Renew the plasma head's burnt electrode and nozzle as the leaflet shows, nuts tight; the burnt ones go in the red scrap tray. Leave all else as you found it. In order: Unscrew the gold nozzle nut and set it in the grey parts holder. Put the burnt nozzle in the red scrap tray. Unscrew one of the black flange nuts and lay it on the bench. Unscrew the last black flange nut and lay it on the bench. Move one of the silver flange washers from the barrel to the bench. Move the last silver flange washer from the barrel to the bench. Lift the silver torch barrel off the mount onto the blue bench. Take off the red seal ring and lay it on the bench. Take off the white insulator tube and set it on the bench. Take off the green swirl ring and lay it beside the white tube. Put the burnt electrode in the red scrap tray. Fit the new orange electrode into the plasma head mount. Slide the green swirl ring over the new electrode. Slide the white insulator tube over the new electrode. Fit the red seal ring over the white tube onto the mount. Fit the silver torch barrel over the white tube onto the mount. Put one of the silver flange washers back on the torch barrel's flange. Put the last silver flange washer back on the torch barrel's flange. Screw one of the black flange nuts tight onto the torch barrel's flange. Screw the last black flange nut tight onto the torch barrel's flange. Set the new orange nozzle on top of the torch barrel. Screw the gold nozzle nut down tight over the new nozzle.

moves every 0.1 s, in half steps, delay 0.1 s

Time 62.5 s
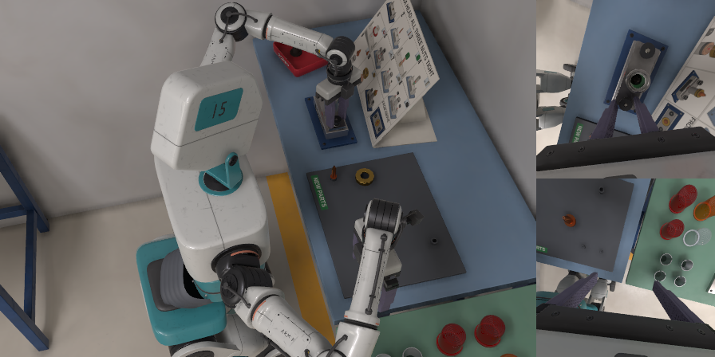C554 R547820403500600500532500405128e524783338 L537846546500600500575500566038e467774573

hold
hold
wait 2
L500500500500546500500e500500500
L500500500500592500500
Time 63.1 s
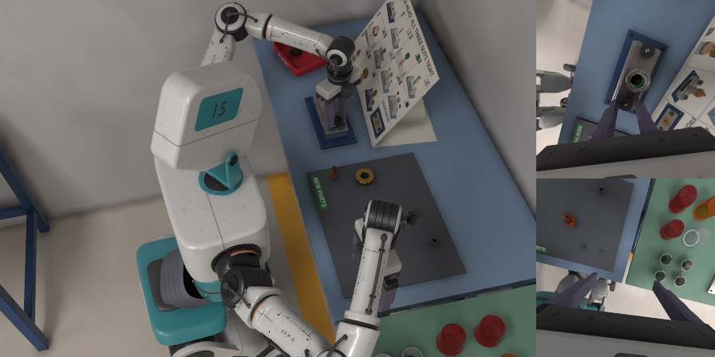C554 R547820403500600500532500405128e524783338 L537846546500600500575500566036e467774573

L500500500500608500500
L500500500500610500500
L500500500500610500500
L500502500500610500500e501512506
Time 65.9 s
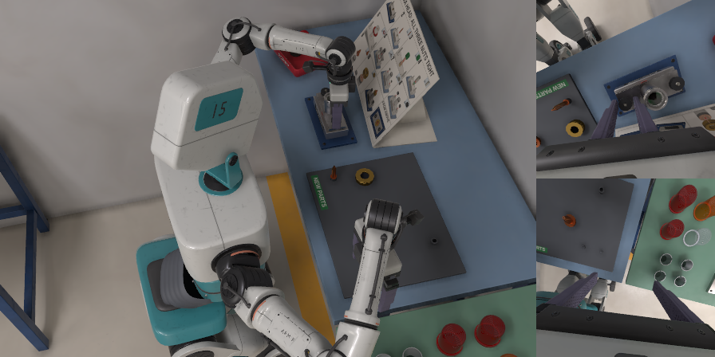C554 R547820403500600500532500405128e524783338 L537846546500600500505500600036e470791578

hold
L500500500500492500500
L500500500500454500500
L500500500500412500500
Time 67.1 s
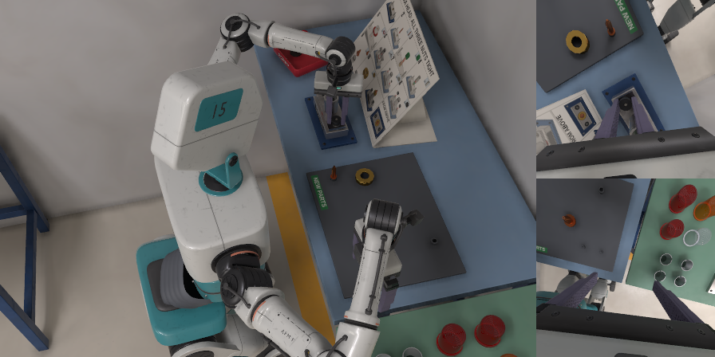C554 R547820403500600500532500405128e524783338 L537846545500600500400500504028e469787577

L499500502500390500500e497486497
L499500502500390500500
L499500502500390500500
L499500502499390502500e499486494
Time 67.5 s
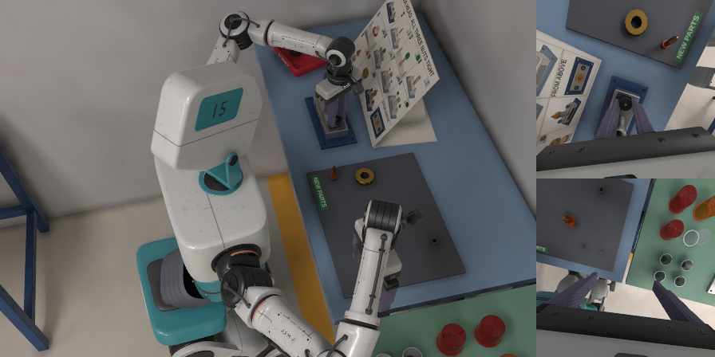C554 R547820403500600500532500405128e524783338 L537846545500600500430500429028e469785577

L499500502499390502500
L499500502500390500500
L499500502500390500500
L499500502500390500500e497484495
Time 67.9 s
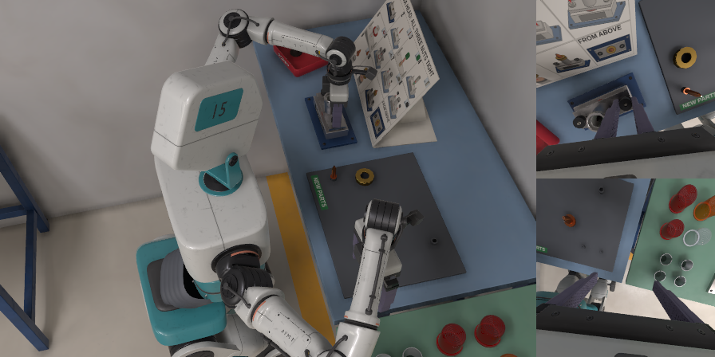C554 R547820403500600500532500405128e524783338 L537846545500600500505500400028e468783576

L499500502500390500500
L499500502500390500500
L499500502500390500500
L500500500500390500500e495482493
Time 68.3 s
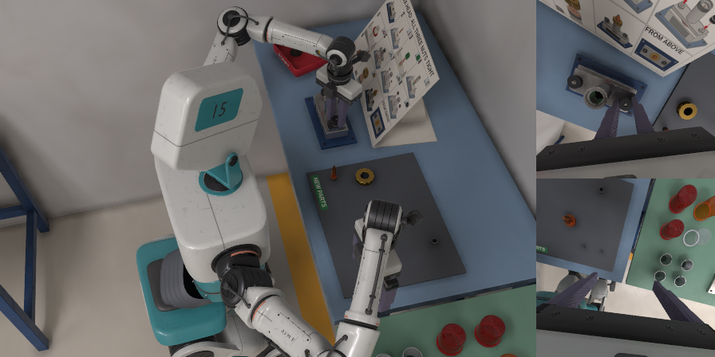C554 R547820403500600500532500405128e524783338 L537846546500600500577500437028e468780575

L500500500500390500500
L500500500500390500500
L500500500500390500500
L500500500500396500500
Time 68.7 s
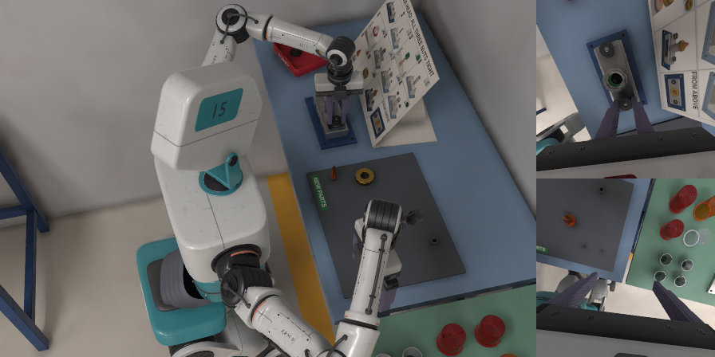C554 R547820403500600500532500405128e524783338 L537846546500600500600500505028e467776573

L500500500500428500500e498484493
L500500500500462500510
L500500500500484500508
hold
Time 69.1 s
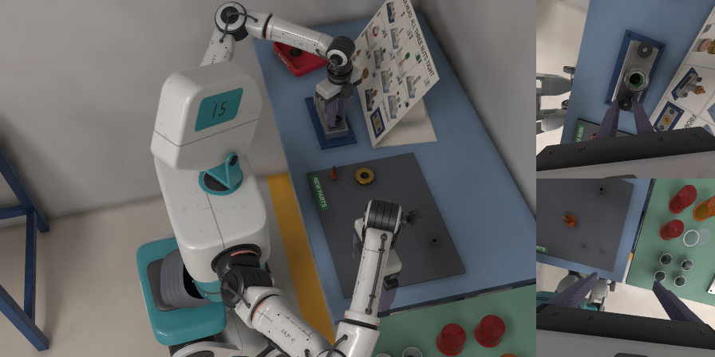C554 R547820403500600500532500405128e524783338 L537846546500600500576500565028e467774572

hold
hold
hold
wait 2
L500500500500546500500
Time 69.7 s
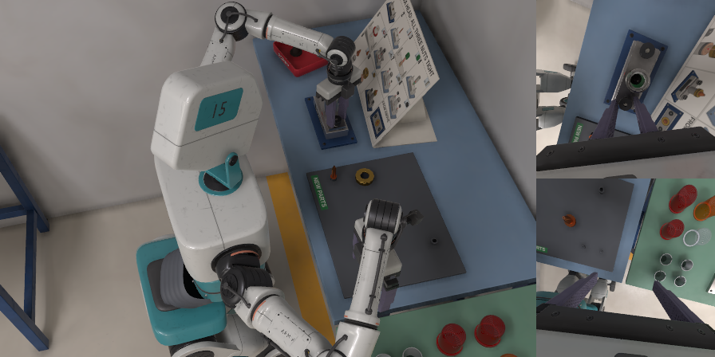C554 R547820403500600500532500405128e524783338 L537846546500600500575500566036e467774572

L500500500500594500500
L500500500500610500500
L500500500500610500500
L500500500500610500500e501512506
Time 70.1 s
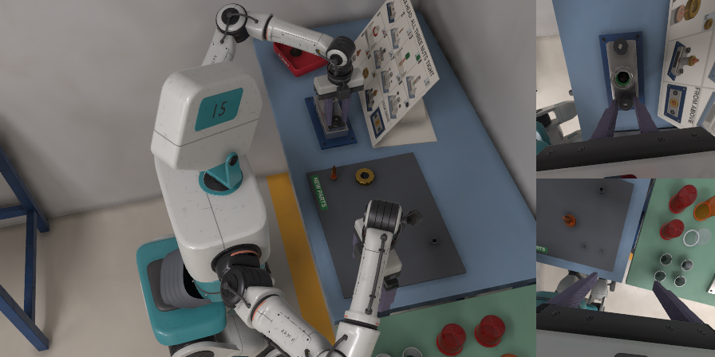C554 R547820403500600500532500405128e524783338 L537846546500600500599500517036e468777574

L499502502500610500500
L500500500500610500500
L500500500500608500500e502512504
L500500500500608500500
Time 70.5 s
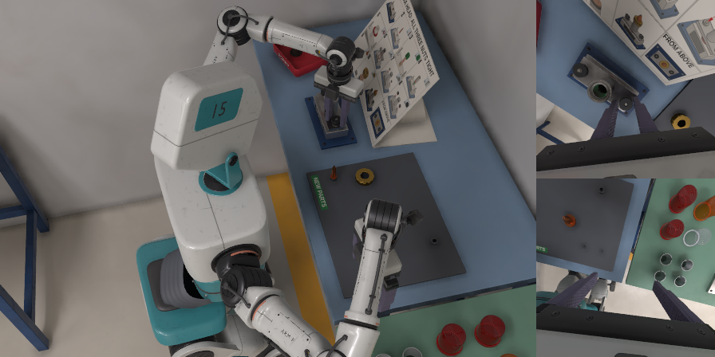C554 R547820403500600500532500405128e524783338 L537846545500600500585500447036e468780575

L500500500498610499500
L502500501498610499500e502510504
L500500500500610500500
L500500500500610500500
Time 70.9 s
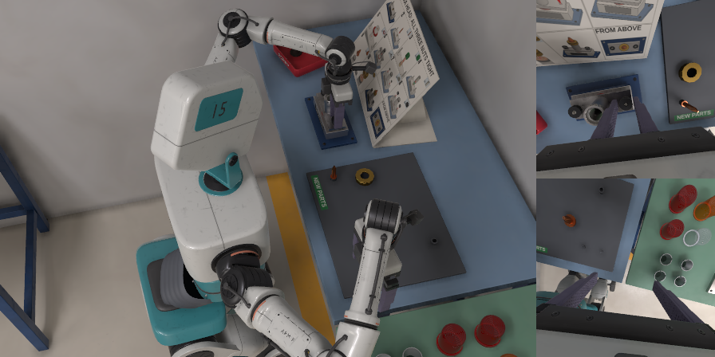C554 R547820403500600500532500405128e524783338 L537846546500600500508500400036e468783576

L500502500500610500500
L500500500500610500500e502508501
L500500500500610500500
L500500500500608500500
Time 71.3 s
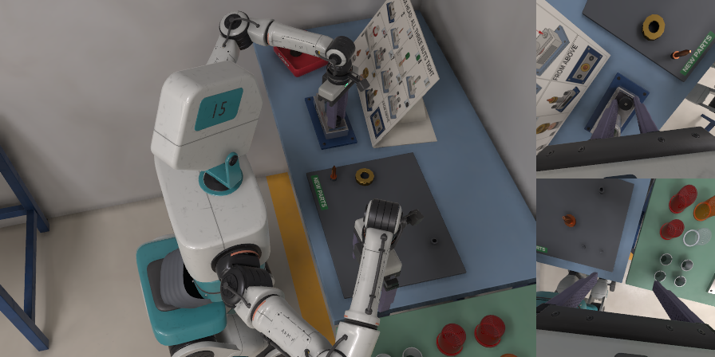C554 R547820403500600500532500405128e524783338 L537846546500600500439500421036e469785577

L500500500500608500500
L500500500500610500500e502504501
L500500500500610500500
L500500500500610500500
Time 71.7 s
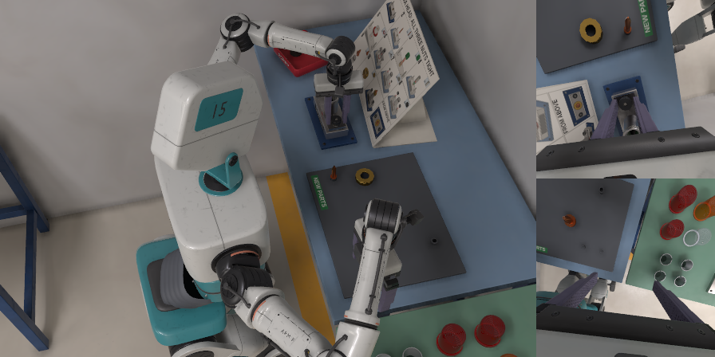C554 R547820403500600500532500405128e524783338 L537846546500600500400500491036e469787577

L500500500500610500500
L500500500500610500500
L500500500502610501500e503504500
L500500500500610500500
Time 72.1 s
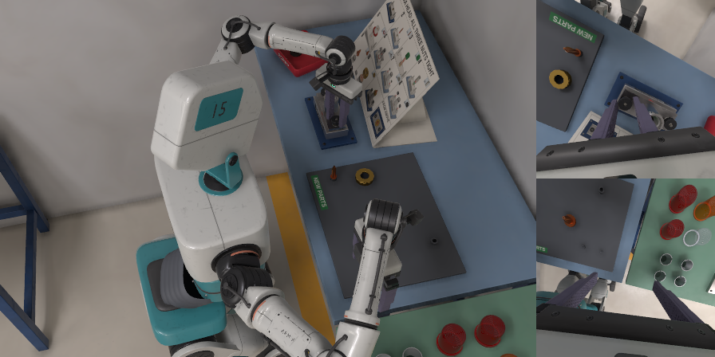C554 R547820403500600500532500405128e524783338 L537846546500600500434500576036e470790578

L501500498500604500500
L500500500500572500500
L500500500500536500464
L500500500500514500500
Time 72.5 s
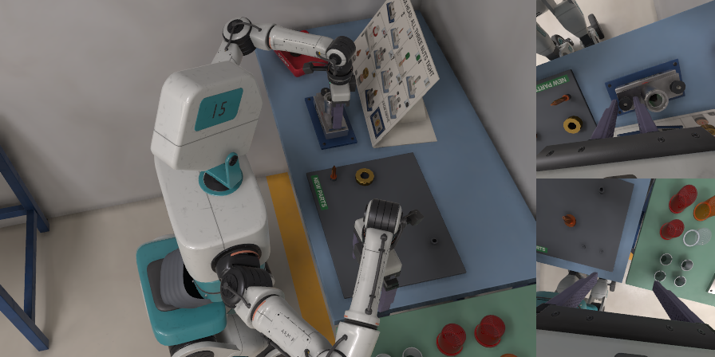C554 R547820403500600500532500405128e524783338 L537846545500600500496500600036e471791578

hold
L500500500
hold
hold
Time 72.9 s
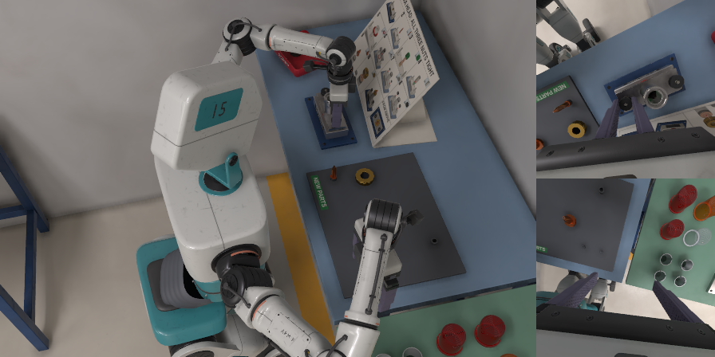C554 R547820403500600500532500405128e524783338 L537846545500600500507500600028e471792578

L500500500500492500500
L500500500500454500500e498492499
L500500500500412500500
L500500500500394500500
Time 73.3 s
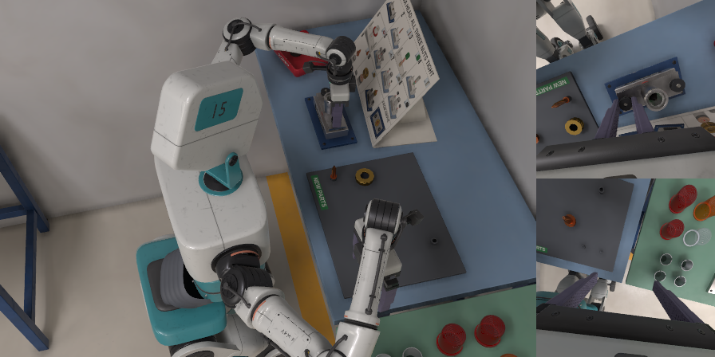C554 R547820403500600500532500405128e524783338 L537846545500600500500500600028e470791578

L499500502500390500500e497488497
L499500502500390500500
L499500502502390501500
L499500502502390501500
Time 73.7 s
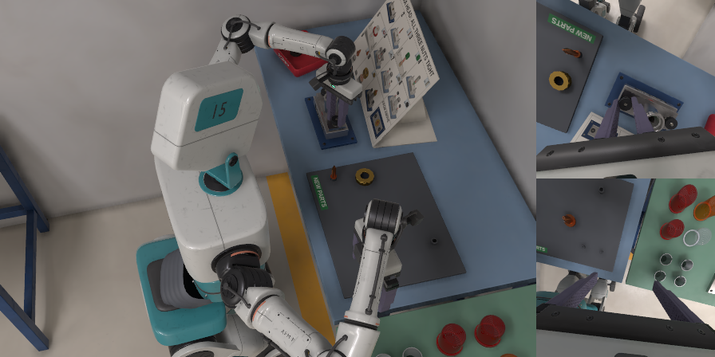C554 R547820403500600500532500405128e524783338 L537846545500600500422500562028e470789577

L499500502500390500500e497486497
L499500502500390500500
L499500502500390500500
L499500502500390500500
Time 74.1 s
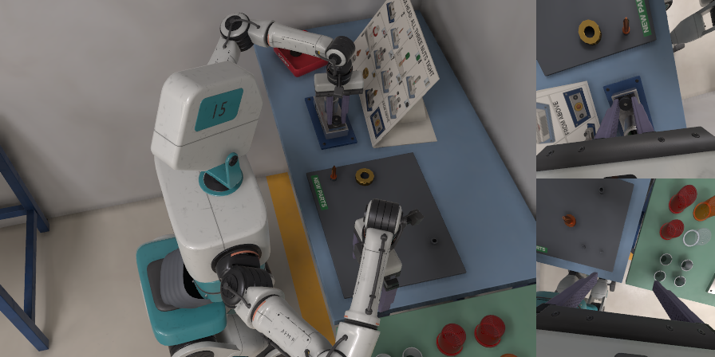C554 R547820403500600500532500405128e524783338 L537846545500600500400500494028e469787577

L499500502502390501500e498486496
L499500502500390500500
L499500502500390500500
L499500502499390502500e499486494
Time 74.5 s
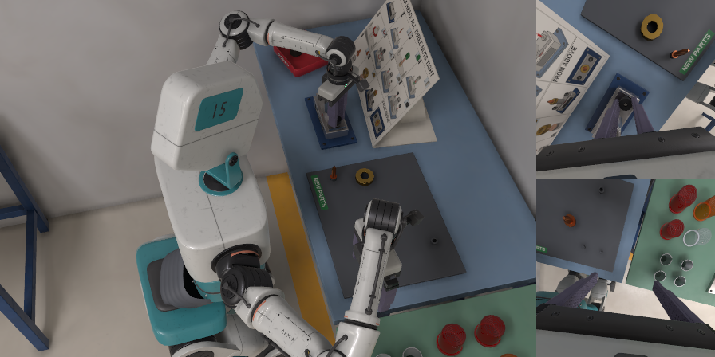C554 R547820403500600500532500405128e524783338 L537846545500600500446500416028e469785576

L499500502499390502500
L499500502500390500500
L499500502500390500500
L499500502500390500500e499484494
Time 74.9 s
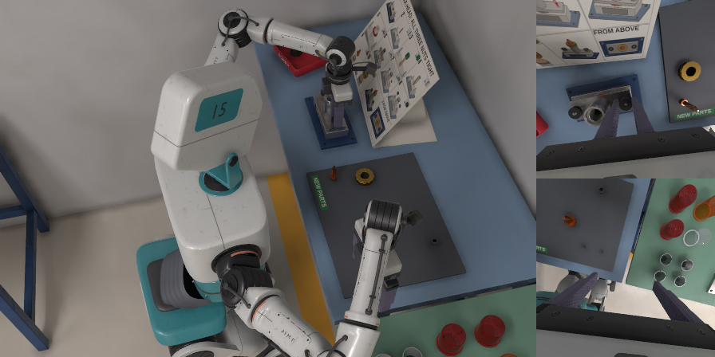C554 R547820403500600500532500405128e524783338 L537846545500600500526500403028e468782576

L499500502500390500500
L500500500500390500500
L500500500500390500500e498484493
L500500500500390500500
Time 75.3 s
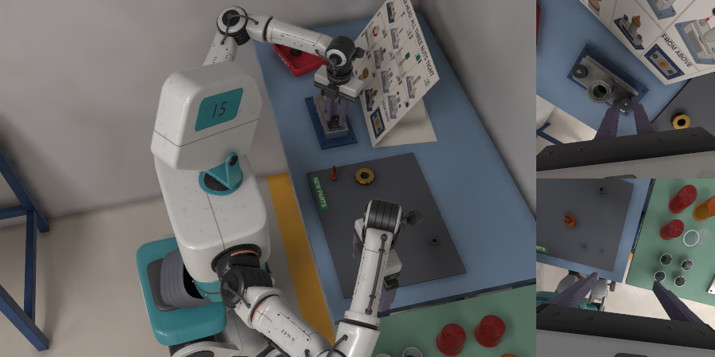C554 R547820403500600500532500405128e524783338 L537845546500600500589500455028e468779575

L500500500500394500500
L500500500500418500500
L500500500499448502500
L500496500499474502500
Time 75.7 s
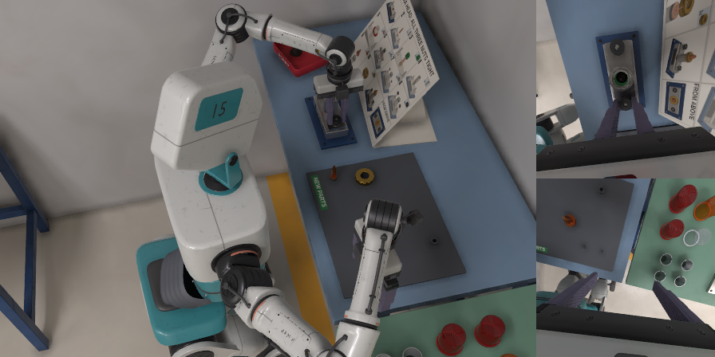C554 R547820403500600500532500405128e524783338 L537845546500600500596500527028e467776574

L500494500500492500500
hold
L500498500
hold
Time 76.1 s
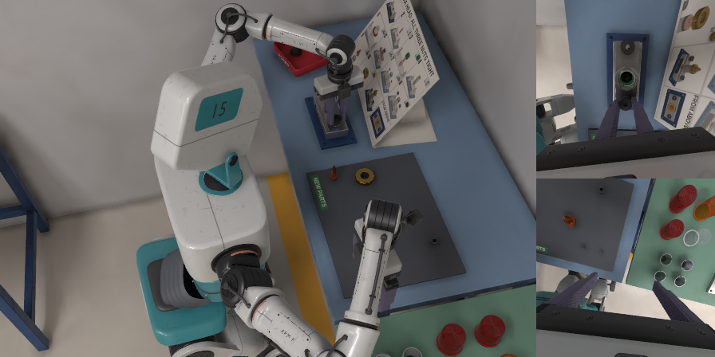C554 R547820403500600500532500405128e524783338 L537845546500600500592500538028e467776573

hold
L500482500e498486493
L500466497500506500500
L500462482500540500500
L499470466500574500500
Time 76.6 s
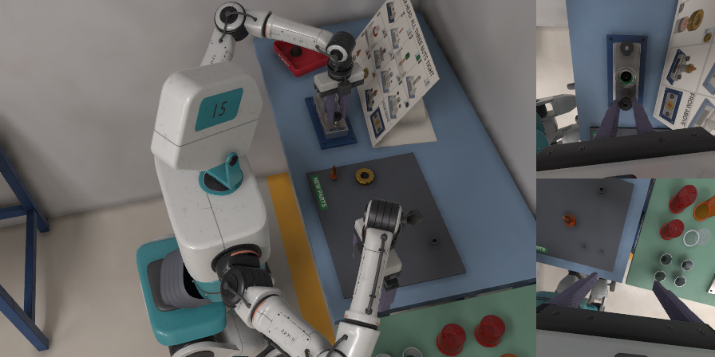C554 R547820403500600500532500405128e524783338 L537841545500600500593500536028e467774572

L498496455500590500500
L499522448500592500500
L501540449500592500500
L500546453500592500500e524518496
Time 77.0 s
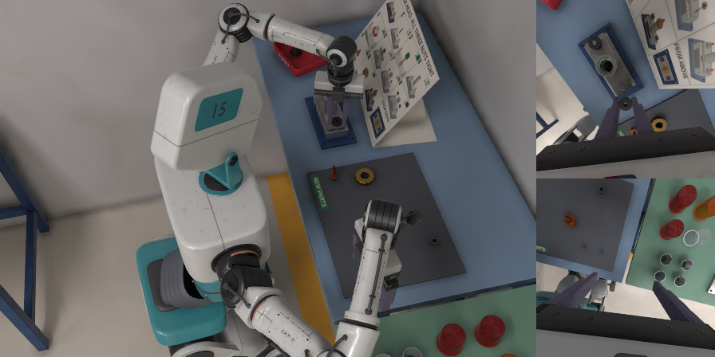C554 R547820403500600500532500405128e524783338 L537839538500600500599500483028e471775571

L499550458500592500500e523518498
L498552462498592499500e524526499
L498556470497592500500e522532502
L499556479499584502500e519532502
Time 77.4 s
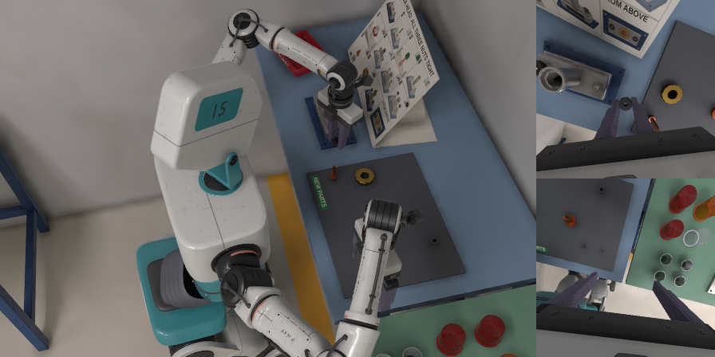C554 R547820403500600500532500405128e524783338 L537850526500600501557501418028e476779570

L500544487498550499500e512522502
L500532497498516499510
L500516500500502500508
L500506500
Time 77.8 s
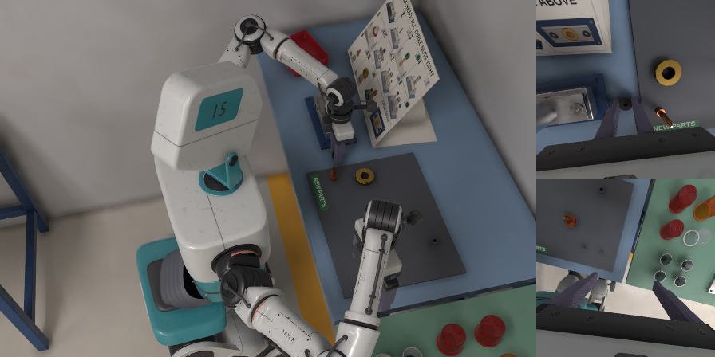C554 R547820403500600500532500405128e524783338 L537860524500600500521500402028e479784571

hold
hold
hold
hold
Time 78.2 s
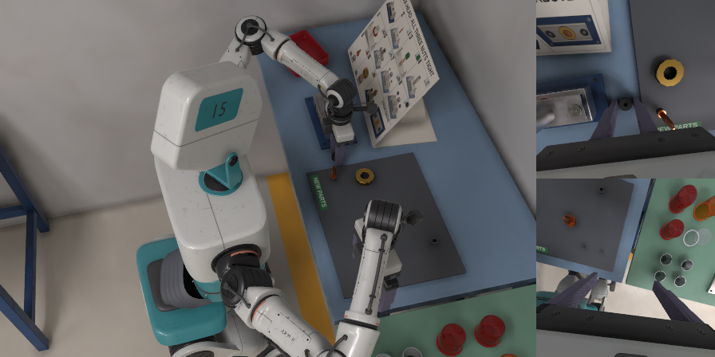C554 R547820403500600500532500405128e524783338 L537861523499600500520500402036e479785571

hold
L500482500
L500462503500506500500
L499438514500534500500
L497424529500564500500
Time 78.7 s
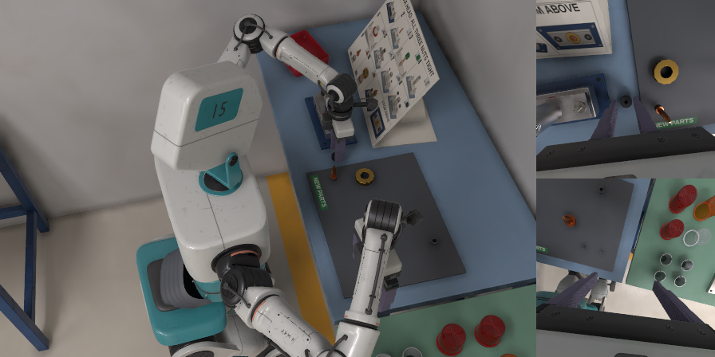C554 R547820403500600500532500405128e524783338 L537855524500600500515500401036e479783571

L496420546500578500500
L493426559500582500500
L491432570500582500500e466494516
L491440578500582500500e467496515
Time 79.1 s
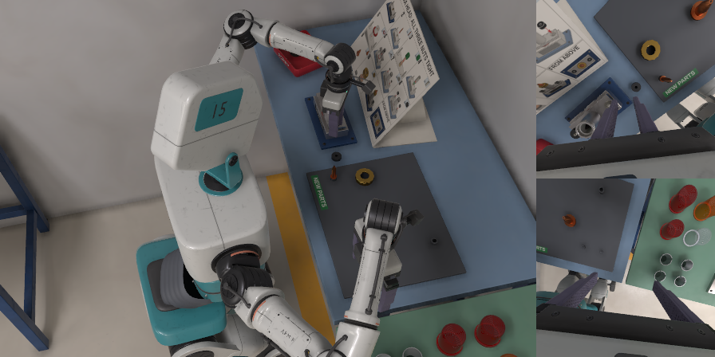C554 R547820403500600500532500405128e524783338 L536838535500600500458500409036e473782573

L490456585502584501500e472506516
L492472592502584501500e473514517
L491488596502582501500e473518517
L490500598500582500500e473520517
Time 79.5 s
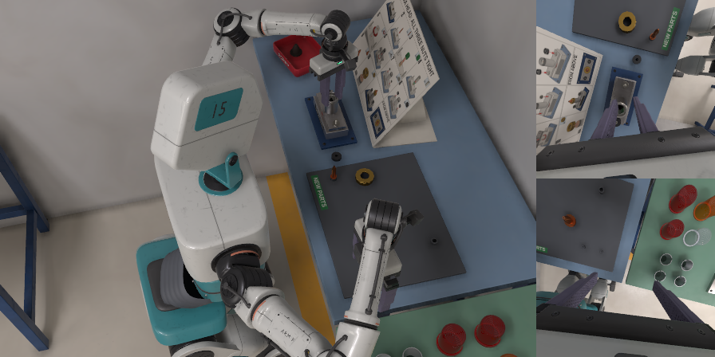C554 R547820403500600500532500405128e524783338 L533830554500600500413500451036e466783577

L490512595500584500500
L490526585503584500500
L494550555503578500500
L499568523502568501500
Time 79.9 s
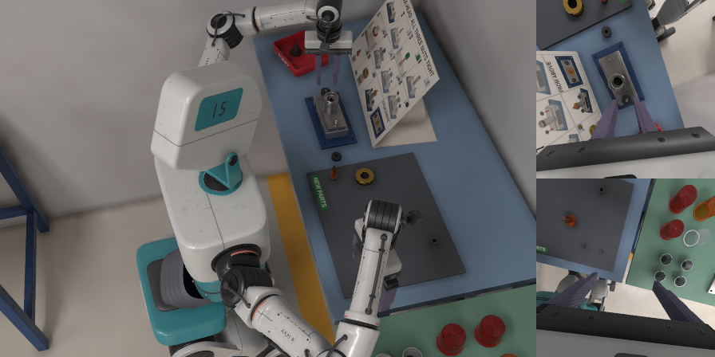C554 R547820403500600500532500405128e524783338 L531834573500600499401500511036e460788581

L501560506502542501500
L500540500
L501524498
L500516500
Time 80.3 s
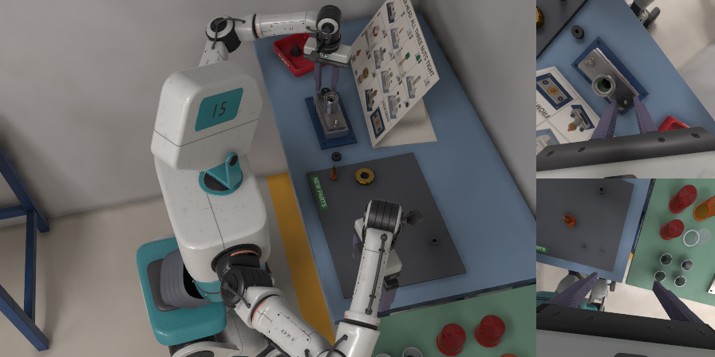C554 R547820403500600500532500405128e524783338 L531844575499600500407500536036e458793583

L500508500
hold
hold
L500500500500500500464
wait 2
